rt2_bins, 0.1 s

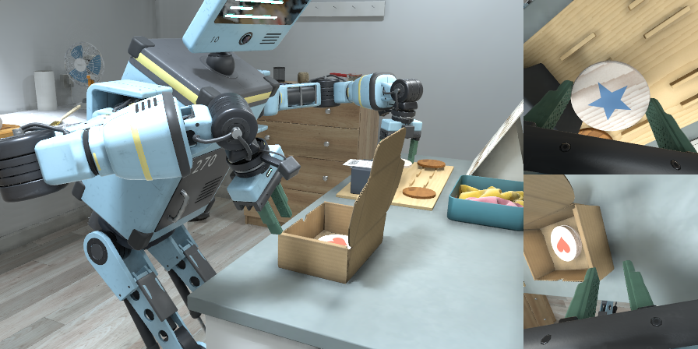R 439 -329 135, 19 45 -87, -5 -88 -47, 30. L 478 445 75, -6 0 -100, 73 69 -4, 88. Base. Camera 780 -1100 447, -42 87 -27, 90 44 1

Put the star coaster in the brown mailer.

0 128 128 128 128 128 128 185 128 121 138 127 125 117 61 128 128 128
